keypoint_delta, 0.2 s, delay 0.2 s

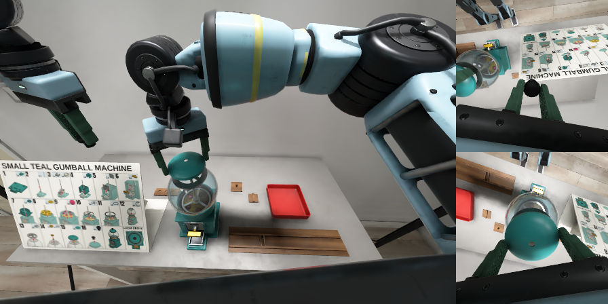R -102 265 258, 0 100 0, -88 0 -48, 90. L -299 187 256, 0 100 0, -93 0 36, 26. Base. Camera 578, 0 67 74, 100 0 0

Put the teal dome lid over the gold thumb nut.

R500511500489499494511499506 L500500500511500496489500504 B500500500
